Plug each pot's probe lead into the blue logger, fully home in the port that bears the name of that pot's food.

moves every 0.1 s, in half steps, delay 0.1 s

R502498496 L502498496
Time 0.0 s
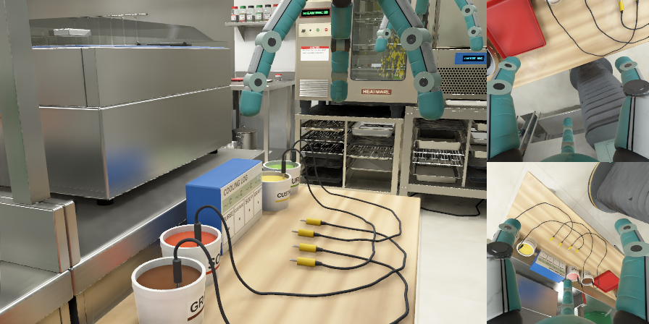C514 R575498440500600499478499402142t500418647i571541647m429541647e645440449 L521511348501600501521499598142t500582647i571459647m429459647e547463283

hold
R501498498499498502500
R503500499498494504500
R502502501495490506500e506506505
R504506502491486509500e513506506
R501508503489482514500e518508509
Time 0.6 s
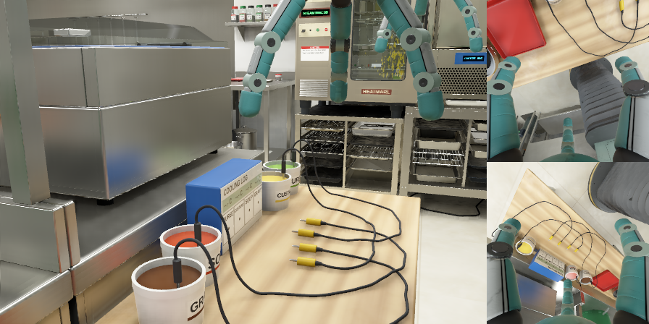C514 R575499440498600498481498402142t500418647i571541647m429541647e646441450 L521512348501600501521499598142t500582647i571459647m429459647e547463283

R501510503487478518500e524514514
R498512504485474522500e529518518
R496514503482470527500e532524522
R493514501482468532500e537528525
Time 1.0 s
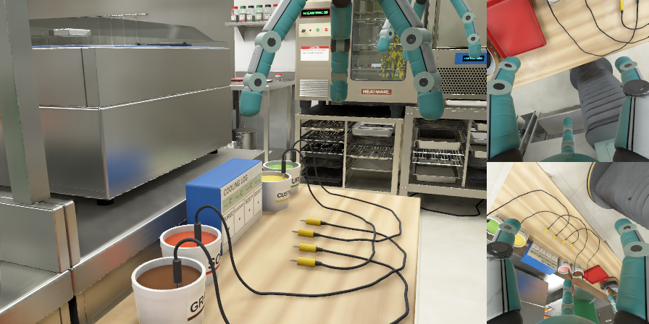C514 R575501440491599491491490401142t500418647i571541647m429541647e651443452 L521511348501600501521499598142t500582647i571459647m429459647e547463283

R491516500482466538500e541532526
R487514498481466544500e542536527
R483512498481466549500e544542528
R479510497482468556500e543550530
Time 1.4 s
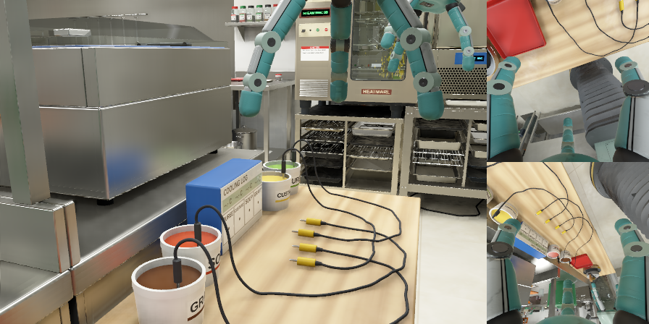C514 R572504441474593475516479404142t500418647i571541647m429541647e659448456 L521511348501600501521499598142t500582647i571459647m429459647e547463283

R472506498485470562500e545556531
R470504499488474565500e542562532
R466500501491478569500e540566533
R464498505494484573500e535572533
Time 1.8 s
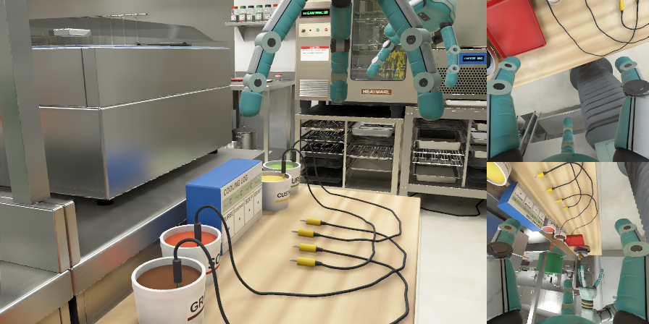C514 R567505440451577460541479411142t500418647i571541647m429541647e667457461 L521512348501600501521499598142t500582647i571459647m429459647e547463283

R461494512495492573500e531576533
R458494517501500572500e526582533
R457496524504508569500e518584531
R457500528508516566500e513588528
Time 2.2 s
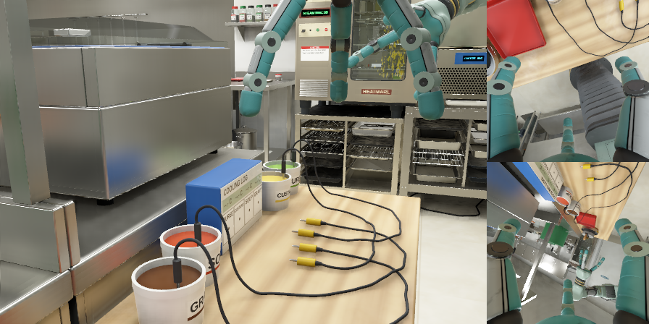C514 R559504442427550453552496415142t500418647i571541647m429541647e673469466 L521511348501600501521499598142t500582647i571459647m429459647e547463283

R459506534511524559500
R461512539515530552500e499588526
R463520540519534543500
R463530540523538531500
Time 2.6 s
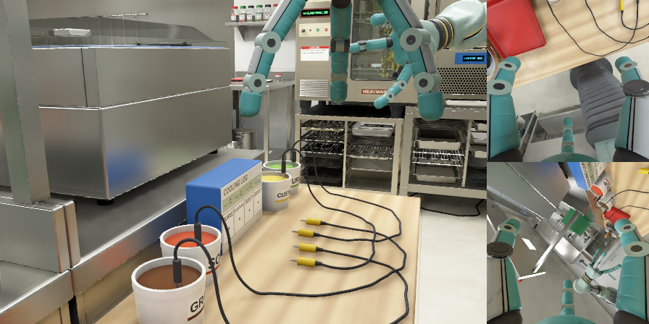C514 R551504448409522464540517410142t500418647i571541647m429541647e675483471 L521512348501600501521499598142t500582647i571459647m429459647e547463283

R465540536523538520500e472576520
R468548533526538510500e467572517
R473558524529536501500
R477568515534534490500
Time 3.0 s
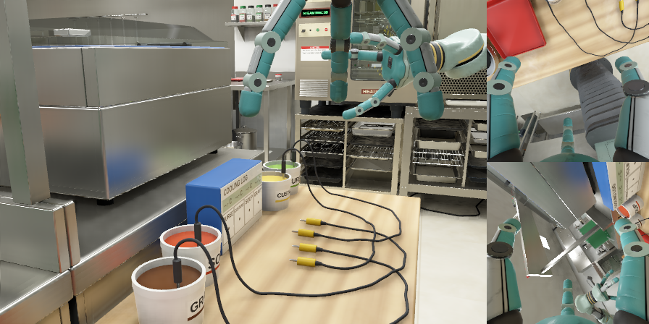C514 R545510455402511486517534407142t500418647i571541647m429541647e672496474 L521512348501600501521499598142t500582647i571459647m429459647e547463283

R481574506536530482500
R486576497536524475500
R491576491537518469500e447552508 Le499504506
R495576482539512466500
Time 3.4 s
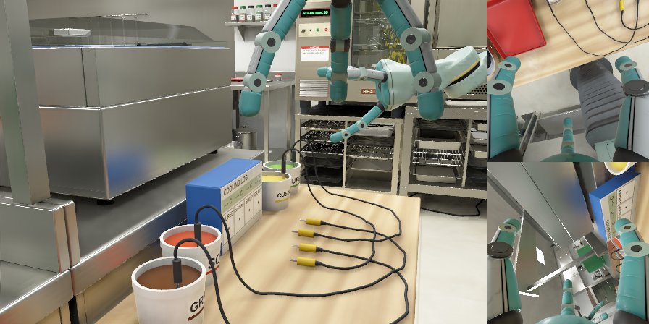C514 R540522458402519507504551414142t500418647i571541647m429541647e665505476 L521512348501600501521499598142t500582647i571459647m429459647e547463283

R498572477543506461500
R501572467545500457500e437526505
R506564470545496457500
R509556467544494459500
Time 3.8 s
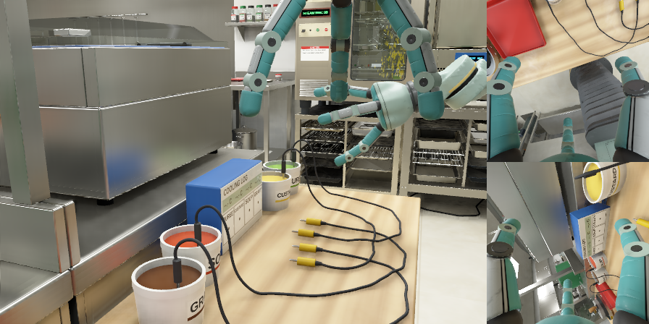C514 R540536455408535518512568428142t500418647i571541647m429541647e657511477 L521512348501600501521499598142t500582647i571459647m429459647e547463283

R512548470542490460500
R514540471538488463500e452506499
R515532474536486466500
R516528477535486470500
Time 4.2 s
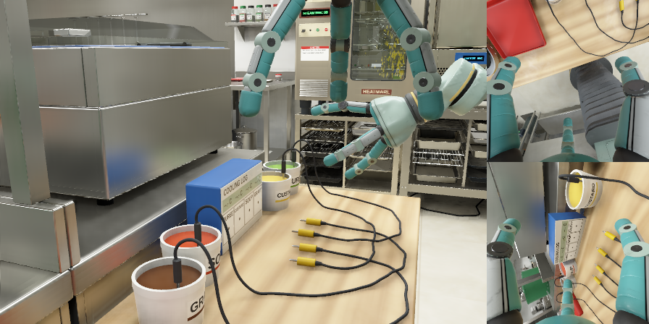C514 R542546451417550524532579447142t500418647i571541647m429541647e649514477 L521511348501600501521499598142t500582647i571459647m429459647e547463283

R515522478531486473500
R514518480527488476500e464498496
R512512484523490480500
R511508487519492483500
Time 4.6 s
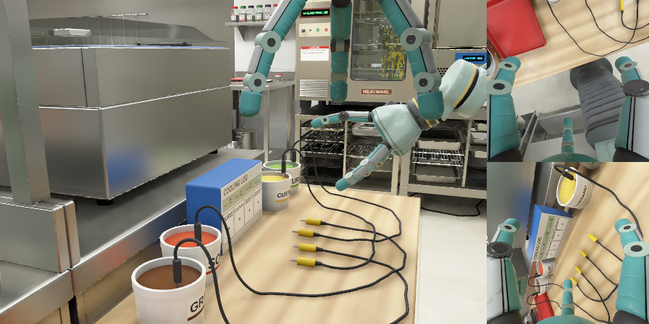C514 R544550447424558528549580466142t500418647i571541647m429541647e643514476 L521512348501600501521499598142t500582647i571459647m429459647e547463283

R507504490512494488500
R505500494508496493500
hold
R502498496
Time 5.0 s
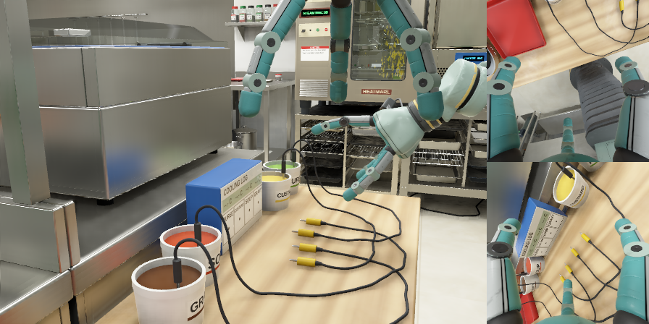C514 R545552446427562530556579475142t500418647i571541647m429541647e640513476 L521512348501600501521499598142t500582647i571459647m429459647e547463283

hold
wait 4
R504494495
hold
hold
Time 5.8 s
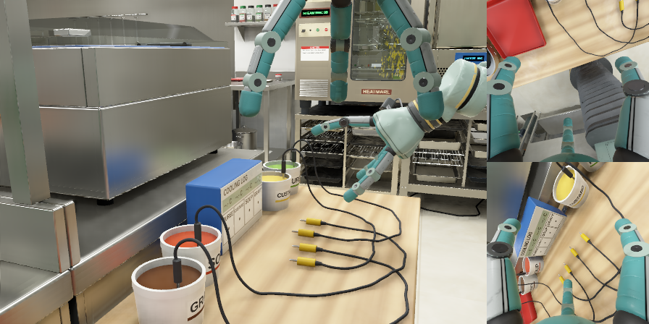C514 R546552446427562530557579476142t500418647i571541647m429541647e640513476 L521512348501600501521499598142t500582647i571459647m429459647e547463283

hold
hold
R497504492t500507500i494496500m506496500
R495510488t500512500i490494500m510494500
R490518484502498501500t500511500i490495500m510495500
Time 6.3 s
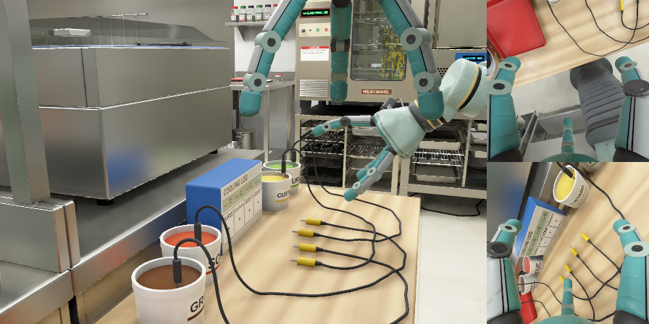C514 R546552445427562530557579476139t500423647i567538647m433538647e640513476 L521511348501600501521499598142t500582647i571459647m429459647e547463283

R488522483t500509499i491495499m509495499
R487528480t500506500i491495500m509495500
R485530480501500503500t500505500i490494500m509494500
R485532477t500505500i490494500m510494500
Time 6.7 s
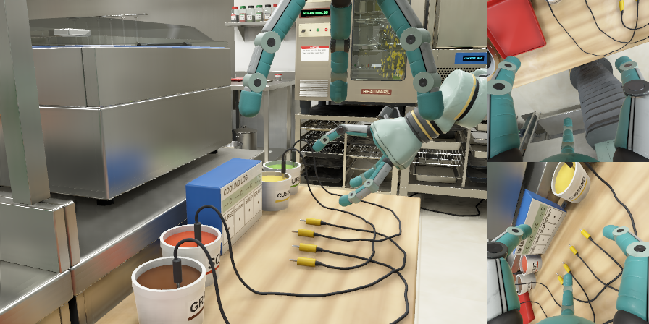C514 R543557443427561530557579477112t500435647i554532647m446532647e636516475 L521512348501600501521499598142t500582647i571459647m429459647e547463283

R483534476501498503500t500507500i490494500m510494500
R483536476501498503500t500508500i490494500m510494500
R483536476501498503500t500508500i490494500m510494500
R483534476501498503500t500508500i490494500m510494500
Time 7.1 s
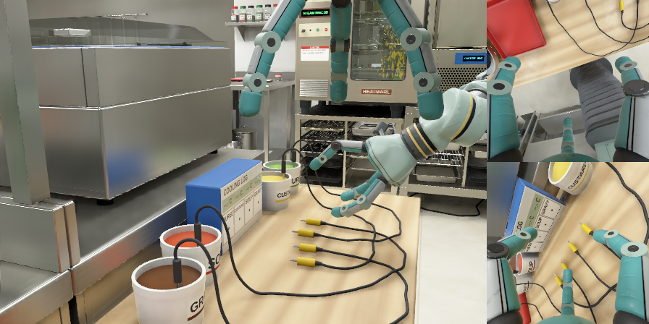C514 R540563439426560530556580478087t500443647i542524647m457524647e632520473 L521512348501600501521499598142t500582647i571459647m429459647e547463283

R482532478t500509500i490494500m511494500
R484530479501498503500t500509500i489494500m511494500
R487528480t500511500i489494500m511494500e472520489
R489526481501500503500t500512500i489494500m511494500
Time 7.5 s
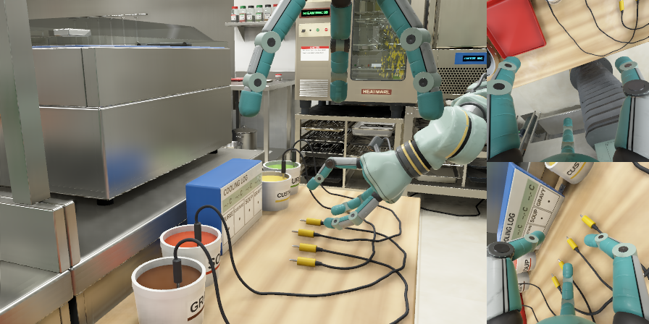C514 R537569436425559529555581478061t500454647i530517647m470517647e627525471 L521512348501600501521499598142t500582647i571459647m429459647e547463283

R492520485501500503500t500512500i494496500m506496500
R495512488t500512500i495497500m505497500
Rt500513500i496498500m504498500
Rt500503499i494497498m506497498
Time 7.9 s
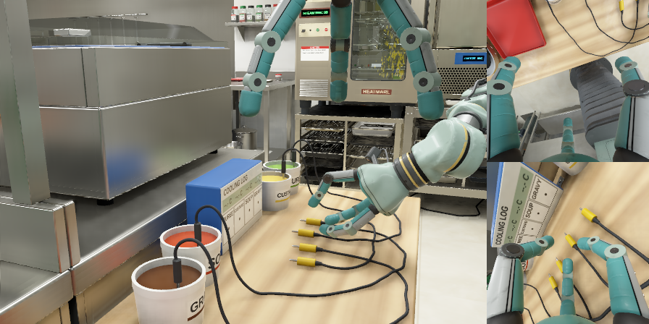C514 R536572434424558529554581479039t500468647i522513647m478512647e624528470 L521511348501600501521499598142t500582647i571459647m429459647e547463283

Rt500513494i481489490m519489490
Rt500504499i495497498m505497498
Rt500514495i487492493m513492493
Rt500496503i510506505m490506505
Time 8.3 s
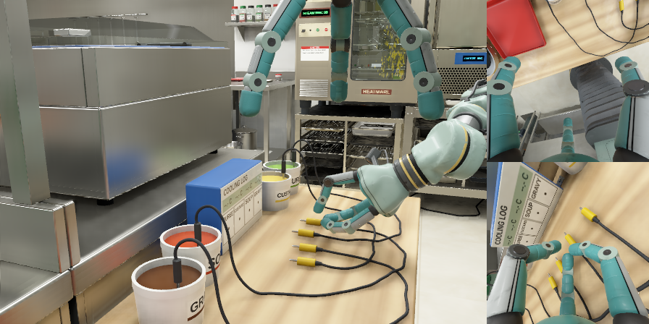C514 R535573434424558529554581479012t500480644i510506642m490506642e624528470 L521511348501600501521499598142t500582647i571459647m429459647e547463283

Rt500496503
hold
hold
hold
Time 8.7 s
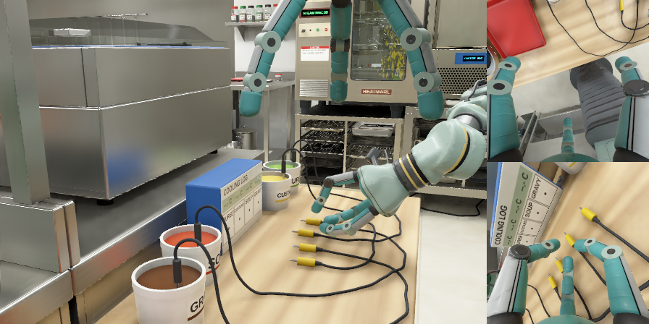C514 R535573434424558529554581479027t500478647i518511646m482510646e624528470 L521512348501600501521499598142t500582647i571459647m429459647e547463283

R496500498
R491504500
R487508500502500501500
R484510501
R482512500502502501500
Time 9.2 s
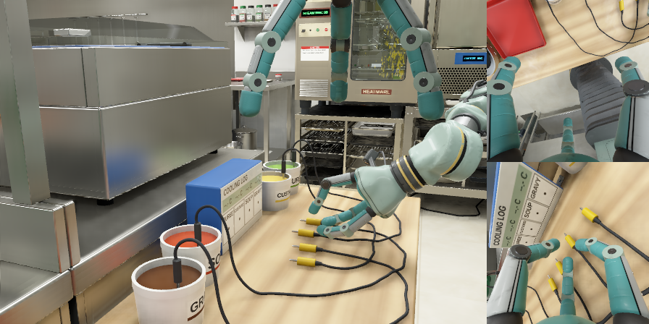C514 R534574434424558529554582479028t500478647i519511647m481511647e623528470 L521511348501600501521499598142t500582647i571459647m429459647e547463283

R481512502
R481514502
R483512503
R484510501
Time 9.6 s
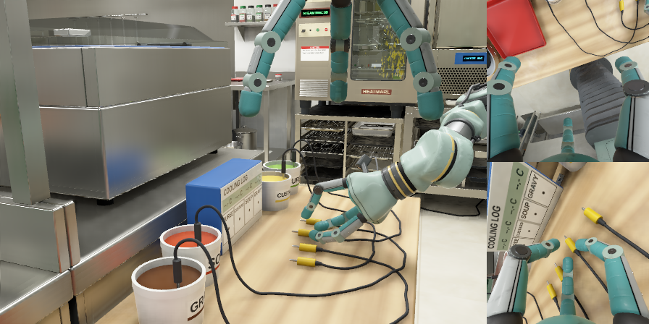C514 R531576435424558530553582479028t500478647i519511647m481511647e621530468 L521512348501600501521499598142t500582647i571459647m429459647e547463283

R488508503
R491504500
hold
hold
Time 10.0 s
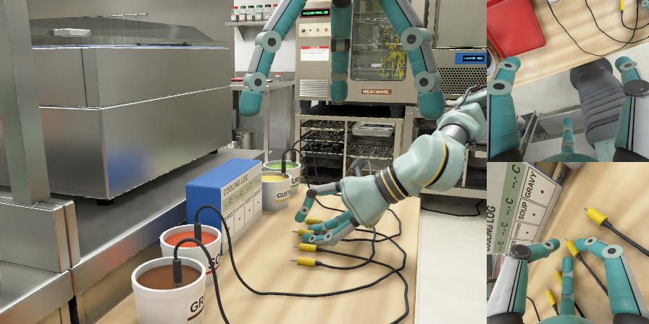C514 R528578435424557530553582479027t500478647i519510646m481510646e620531468 L521511348501600501521499598142t500582647i571459647m429459647e547463283

Rm499502501
hold
Ri501503501m499503501
R504500500
R506498501m498504501
R508498502i501504501
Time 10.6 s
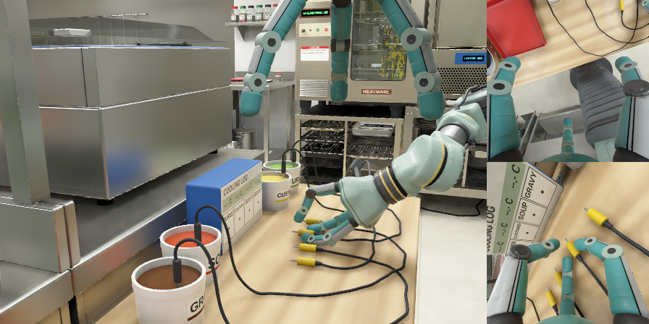C514 R528578435424557530553582479027t500478647i518510646m481509646e620531468 L521512348501600501521499598142t500582647i571459647m429459647e547463283

R508498502i502504501
Rt500505500i497499501m504499501
Rm505499500
Rt500505500i496498500m505498500
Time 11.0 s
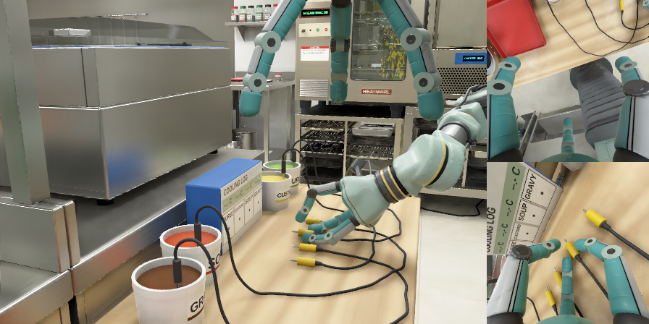C514 R529578436424557530553582479024t500480647i517510647m482509647e621531468 L521512348501600501521499598142t500582647i571459647m429459647e547463283

R501500498t500505500i495497500m506498500
Rt500505500i495497500m505498500
R502498496t500505500i495498500m505498500
Rt500505500i499500500m501500500
